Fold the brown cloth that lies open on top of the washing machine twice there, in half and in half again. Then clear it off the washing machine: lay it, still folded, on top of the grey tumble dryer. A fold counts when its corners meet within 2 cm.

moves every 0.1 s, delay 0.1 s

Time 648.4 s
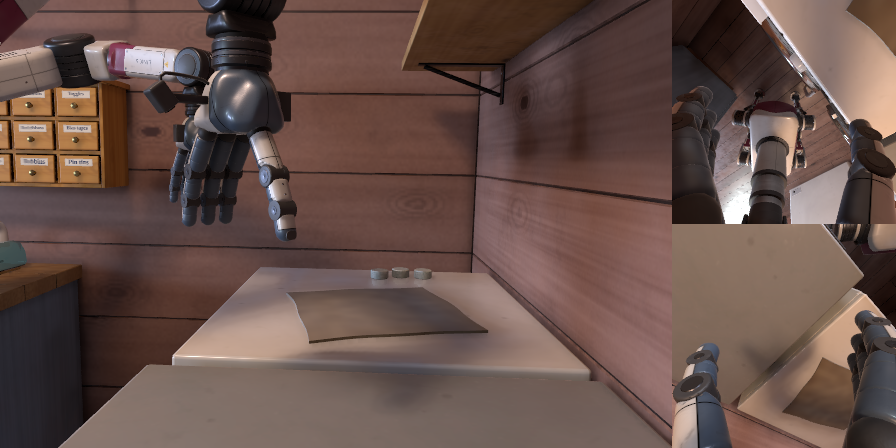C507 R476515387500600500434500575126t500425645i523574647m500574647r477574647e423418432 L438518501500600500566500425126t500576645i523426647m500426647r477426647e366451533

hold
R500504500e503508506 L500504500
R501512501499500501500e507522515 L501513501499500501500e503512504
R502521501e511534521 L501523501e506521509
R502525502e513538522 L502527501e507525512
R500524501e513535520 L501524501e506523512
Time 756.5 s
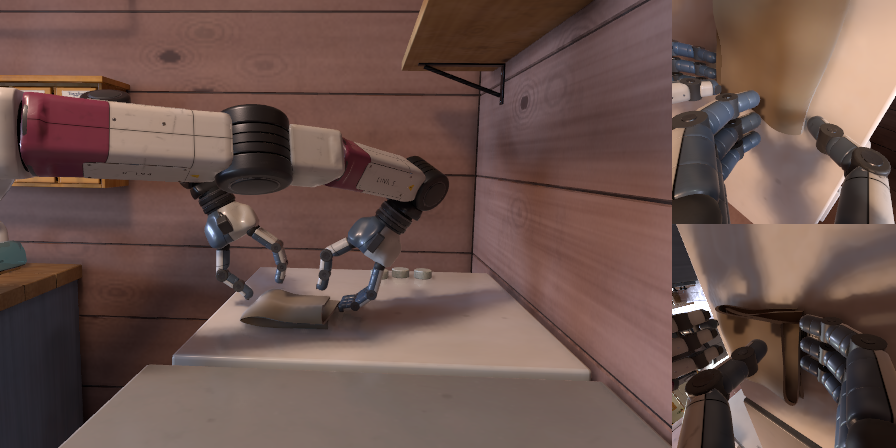C507 R502556475442581508580559489032t500474645i523524646m500524647r477524647e474497422 L468553479547588496412547496042t500530644i523470646m500471646r477470646e383479530

L484497498502500516500t500503501i500499501m500498501r500499501
L484498497501500516500m500499500
L486500498501500515500t500501500
L489502498501500512500
L495505499501500507500
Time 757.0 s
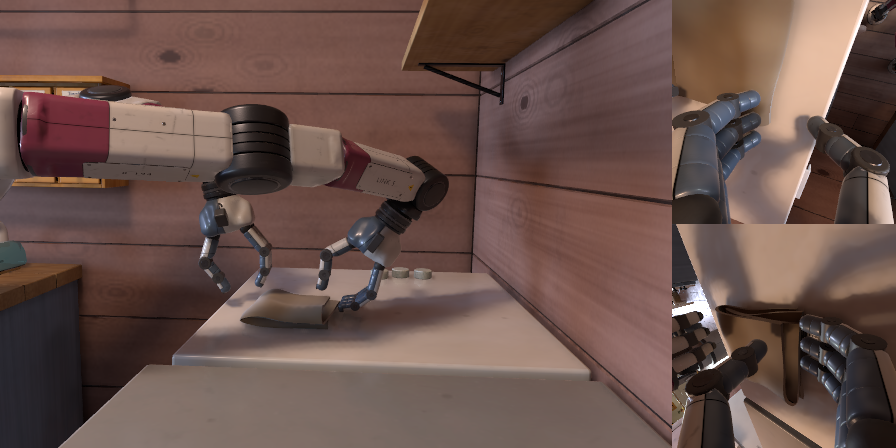C507 R502556475442581508580559489032t500474645i523524646m500524647r477524647e474497422 L460552478522598498402521496045t500532645i523469647m500470647r477470647e385478526

L500507500
L503509500500500501500
L504509499
L504507500
L505504500
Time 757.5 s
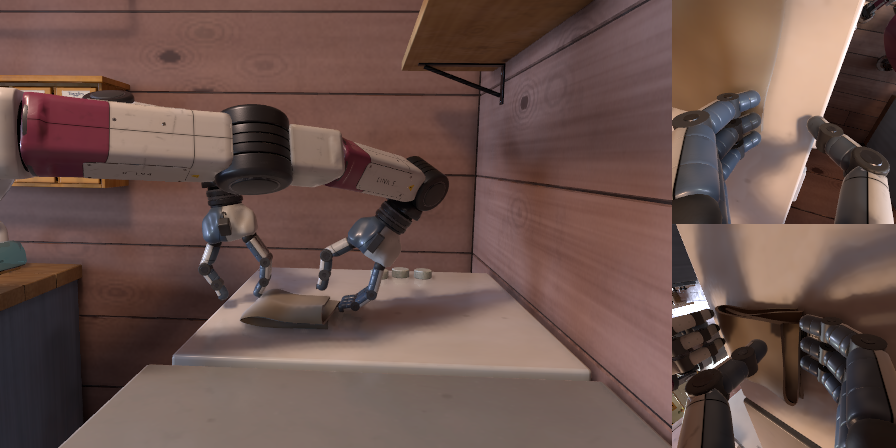C507 R502556475442581508580559489032t500474645i523524646m500524647r477524647e474497422 L460556477517599499401517497045t500532645i523469647m500470647r477470647e387480523

L505502500
L505501499
L504500499
L504500500
L505500500
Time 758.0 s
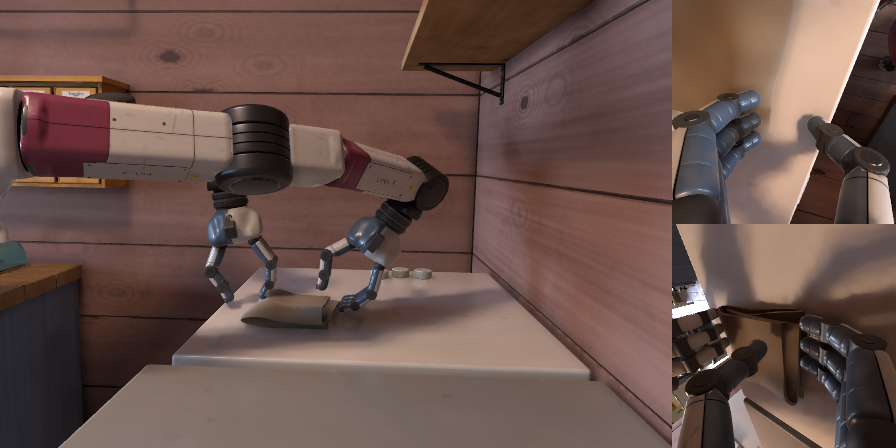C507 R502556475442581508580559489032t500474645i523524646m500524647r477524647e474497422 L463557477517599499402517497045t500532645i523469647m500470647r477470647e388482522

L504500500
L503500500
L502500500
hold
hold
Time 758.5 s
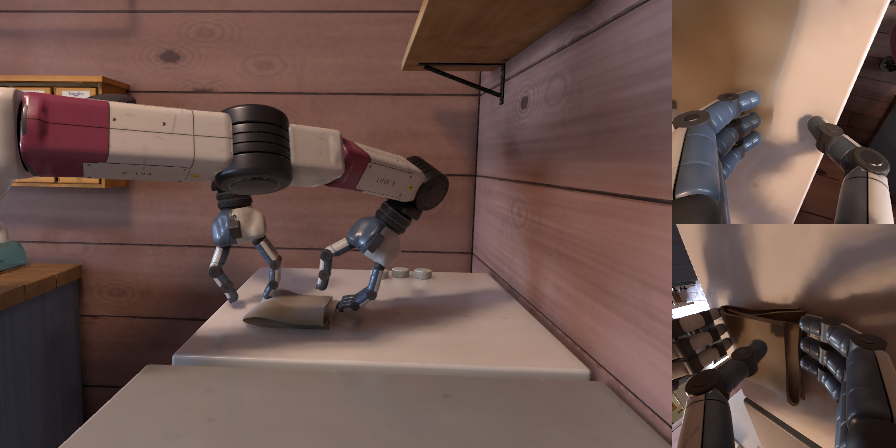C507 R502556475442581508580559489032t500474645i523524646m500524647r477524647e474497422 L464557477517599499402517496045t500532645i523470647m500470647r477470647e389482520

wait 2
R500501501
R500502502
R500502502
R500502502
R499502502
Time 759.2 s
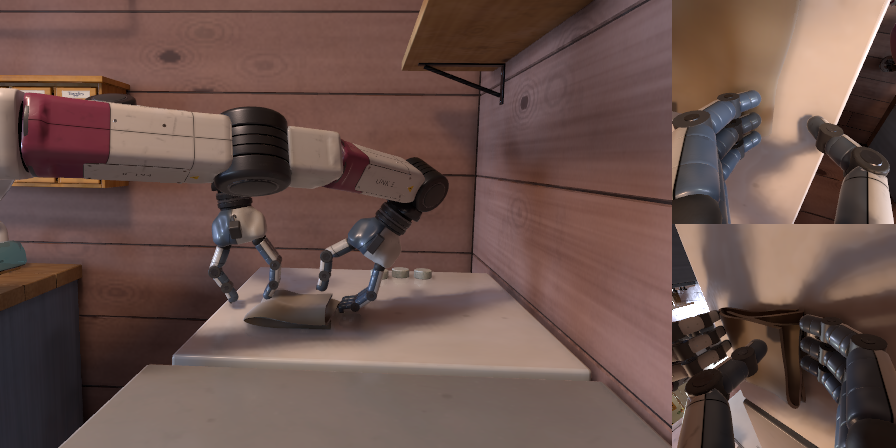C507 R502556475442581508580559489032t500474645i523524646m500524647r477524647e473498423 L464557477517599499402517497045t500532645i523470647m500470647r477470647e389482520

R498502502
R497501501
hold
R499500500
hold
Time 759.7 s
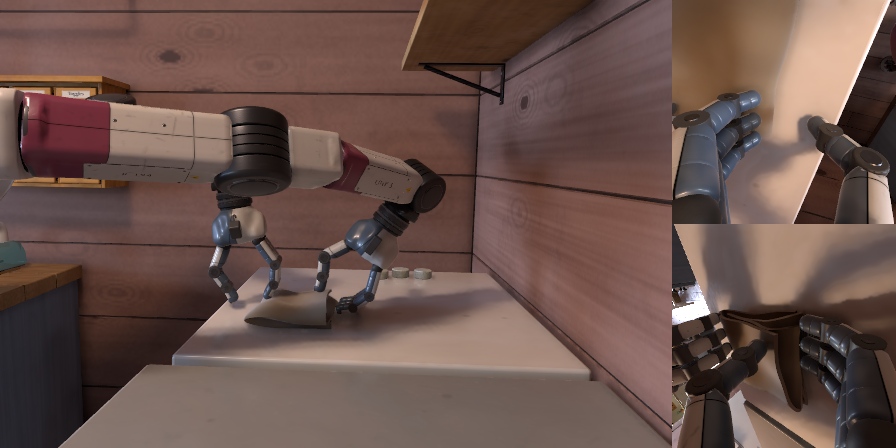C507 R501557476442581507580559489032t500474645i523524646m500524647r477524647e473498423 L464557477517599499402517497045t500532645i523470647m500470647r477470647e389482520

hold
Rr500501500 L500498500
L500496500
L500492500
L499489500
L494485502
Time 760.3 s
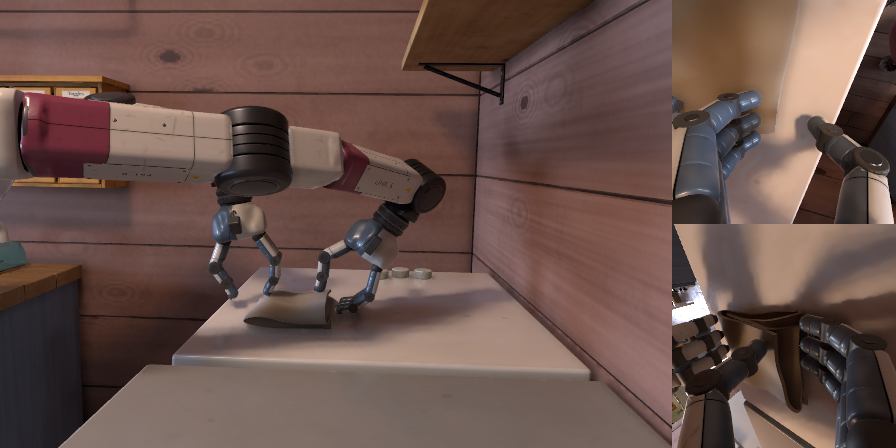C507 R501557476442581508580559489032t500474645i523524646m500524647r477524647e474498422 L464554477517599499402517497045t500532645i523470647m500470647r477470647e389481521

L488482505
L480483508
L473485510
L471487510
L473488509
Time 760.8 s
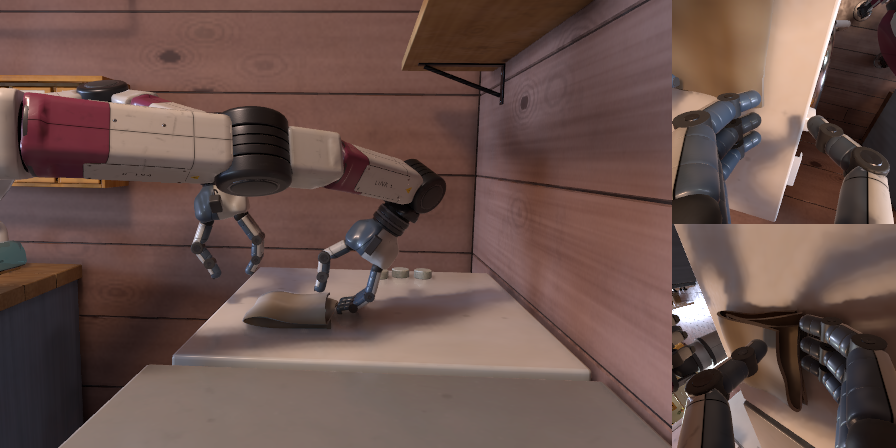C507 R501557476442581508580559489032t500474645i523524646m500524647r477524647e473498422 L455546481518598499402518497045t500532645i523470647m500470647r477470647e383475527

L480491507
Rr500499500 L487494505
R500500500 L494497503
hold
hold
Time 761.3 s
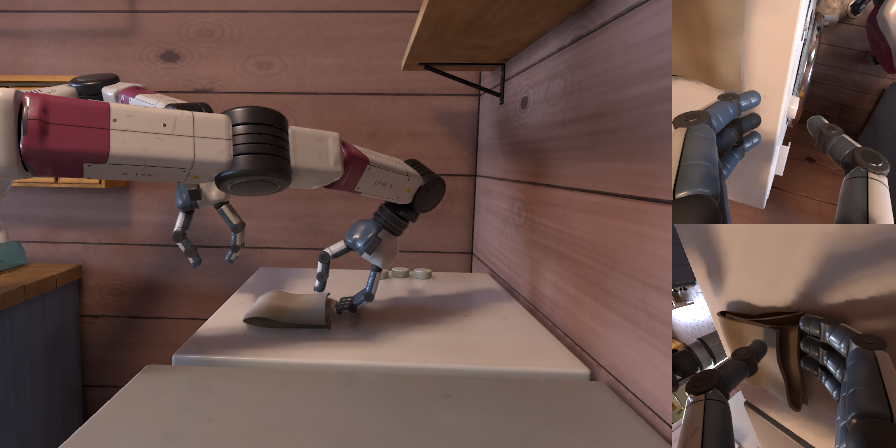C507 R501557476442581508580559489032t500474645i523524646m500524647r477524647e474498422 L447542483518598499402517496045t500532645i523470647m500470647r477470647e377470534

hold
L498498503500499501500
R502499500 L496496508500497501500
R505498500 L492491517500495502500
R506496500500500499500 L489487525500494503500
R504488500499500494500e507488484 L487483530499493504500
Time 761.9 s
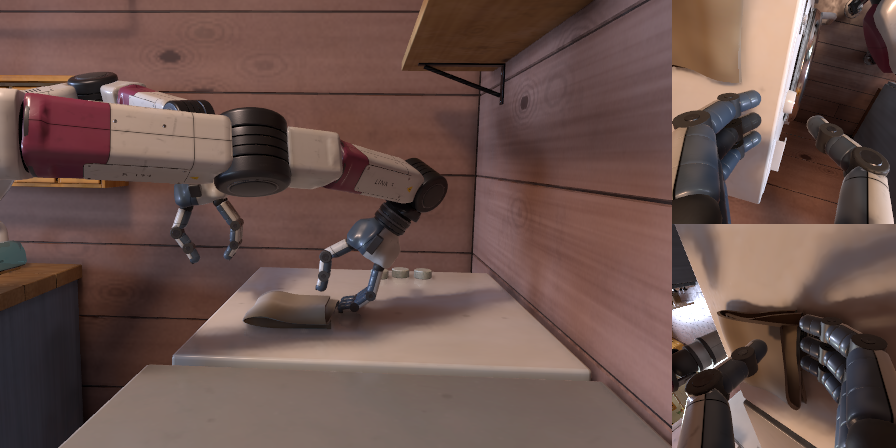C507 R502557476442581508580559489032t500474645i523524646m500524647r477524647e473498424 L446541485516599499402516494045t500532645i523470647m500470647r477470647e375469536

R502480500498500488500 L486482532499492505500
R498477498498499484500 L485482532500491505500
R493480496498498484500 L485482533500491505500
R490485493499498484500 L485482533500491505500
R488488492499497484500 L486482532500492505500
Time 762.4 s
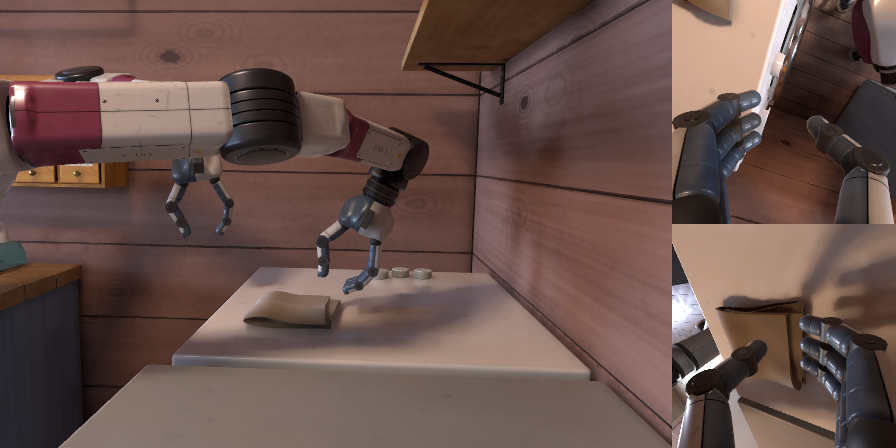C507 R502548475460591504591541488032t500474645i523524646m500524647r477524647e477486410 L437531503508600500403508478045t500532645i523470647m500470647r477470647e364465544

R487490491499497485500 L486483530500492505500
R488492492499497487500 L487485528500493504500
R491494494499497491500 L491489521500495503500
R495496497499498494500 L495493513500497502500
R498498499 L498497506
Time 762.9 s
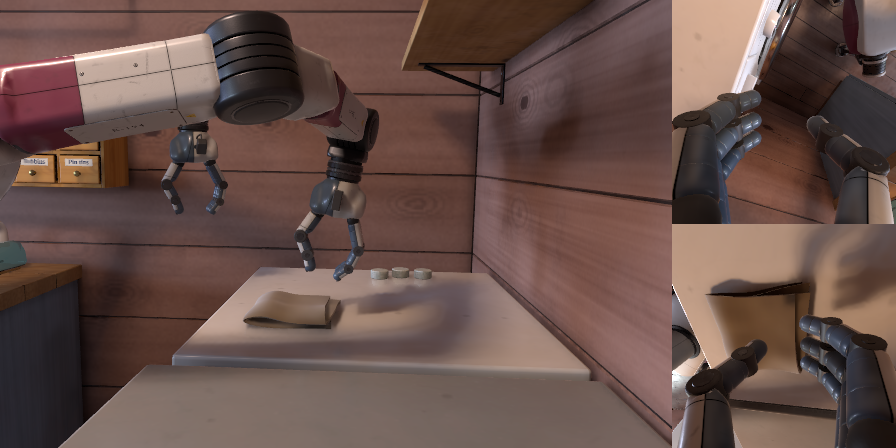C507 R497544471483598502598518492032t500474645i523524646m500524647r477524647e478476397 L431524517502600500406501466045t500532645i523470647m500470647r477470647e356462548

L499499502500499501500
L500500500
hold
hold
R500501501499497500500
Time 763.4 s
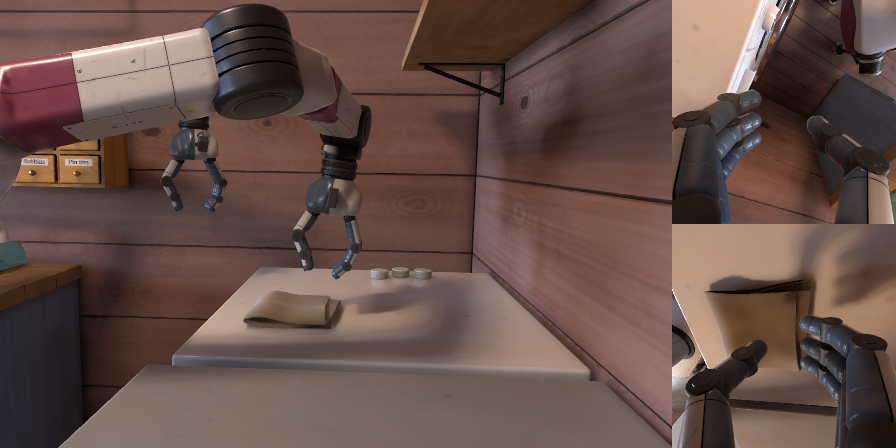C507 R496543471486599501599514493032t500474645i523524646m500524647r477524647e477475396 L430522519500600499407500464045t500532645i523470647m500470647r477470647e356462549

R500502502499492501500e501506507
R500503503498485502500
R500504504498479502500
R500505506498475502500
R500505507498473503500
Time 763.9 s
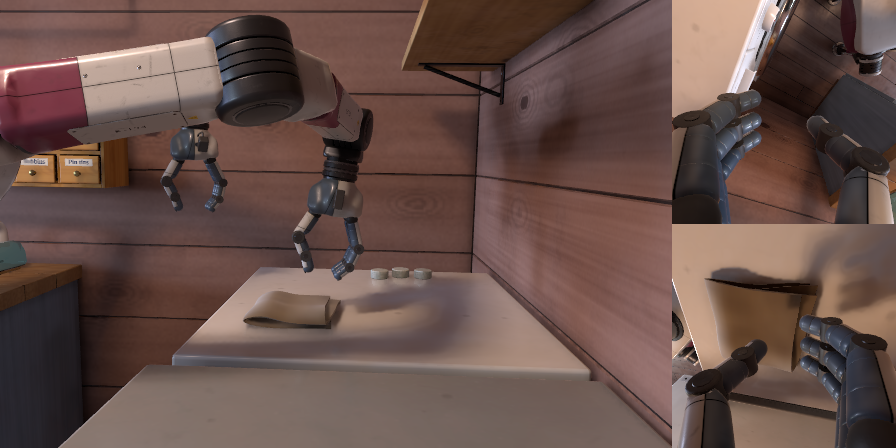C507 R496544472484599496598516513032t500474645i523524646m500524647r477524647e477477400 L430522519500600500407500464045t500532645i523470647m500470647r477470647e356462548

R500505507497473503500
R499505506497473503500e497507521
R499505506497473502500e497508519
R499505506498473502500
R499506506498473503500
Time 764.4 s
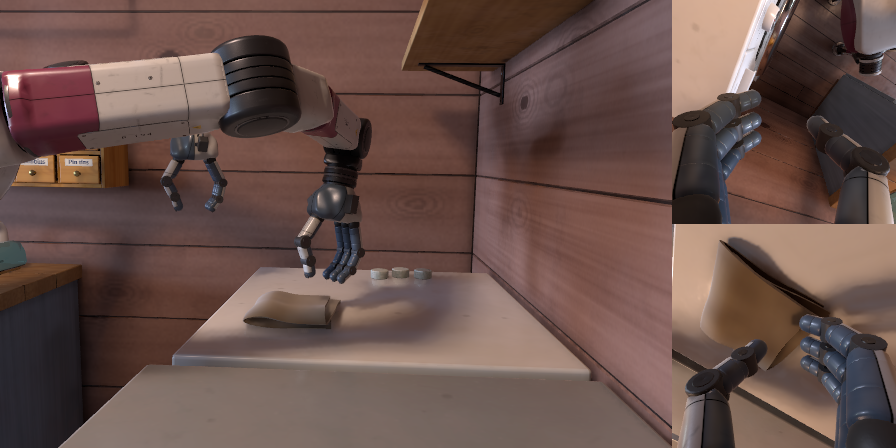C507 R496547475484597483579522557032t500474645i523524646m500524647r477524647e476480411 L430522519500600500407500464045t500532645i523470647m500470647r477470647e356462548

R499505507497473503500
R500505507497473502500
R499505506498473502500
R499506506498473503500e496506513
R499506506497473503500e496506513
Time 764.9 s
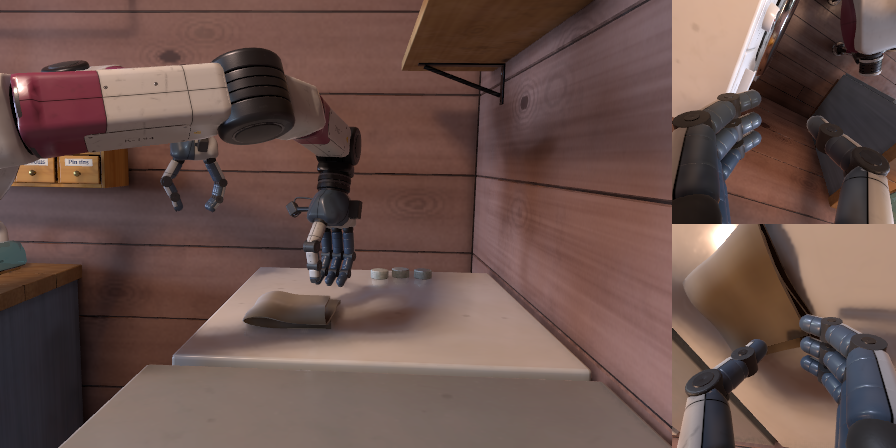C507 R496549478491596473542529586032t500474645i523524646m500524647r477524647e473481420 L430522519500600500407500464045t500532645i523470647m500470647r477470647e356462548

R499507506497474502500e496505511
R499508506498476502500
R500508503499484502500
R500509501499493501500
R500510501
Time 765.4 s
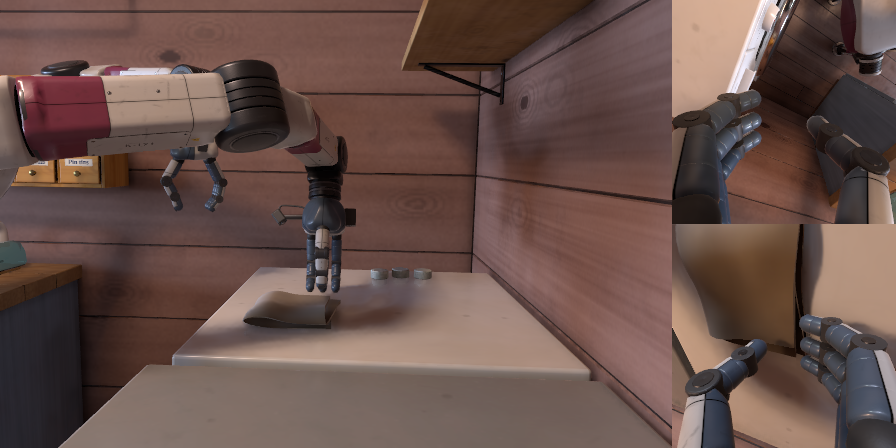C507 R496553480499594467503533594032t500474645i523524646m500524647r477524647e471484426 L430522519500600500407500464045t500532645i523470647m500470647r477470647e356462548

R500509500
R500508499
R500508500
R500507500
R500504500
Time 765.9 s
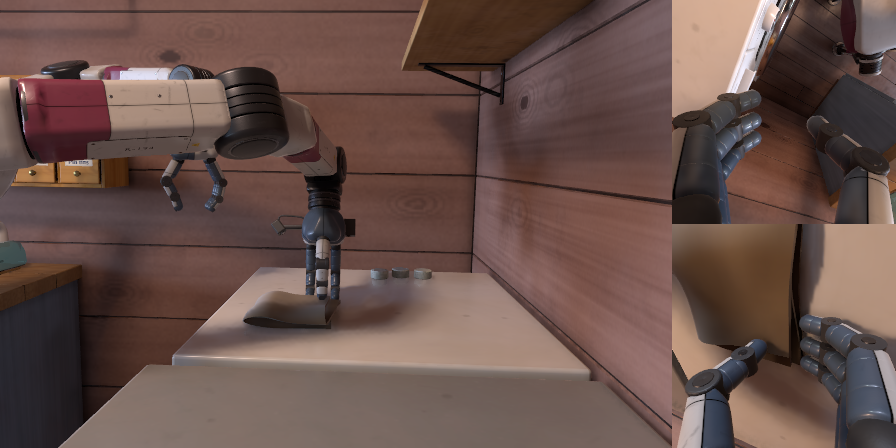C507 R496558480500594466500534594032t500474645i523524646m500524647r477524647e471486427 L430522519500600500407500464045t500532645i523470647m500470647r477470647e356462548

hold
R500501500
hold
Rt500501499
hold
Rt500506501
hold
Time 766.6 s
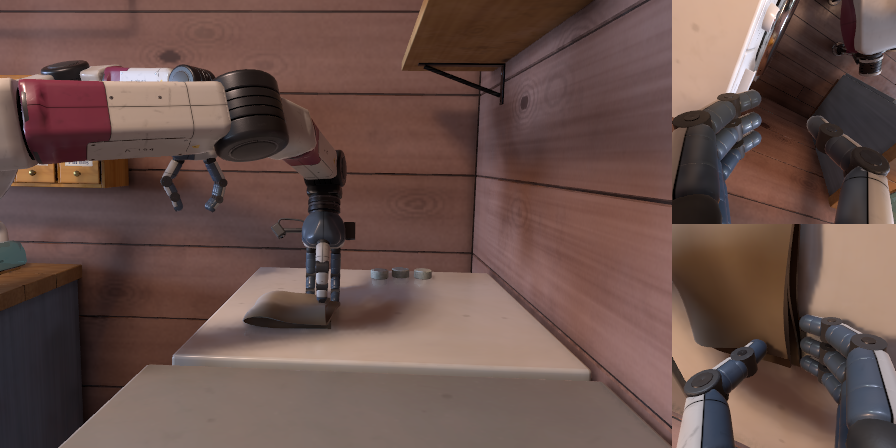C507 R496559480500594466500534594032t500474645i523524646m500524647r477523647e471486427 L430522519500600499407500464045t500532645i523470647m500470647r477470647e356462548

Rt500506501
Rt500508500
Rt500509499
Rt500509499
hold
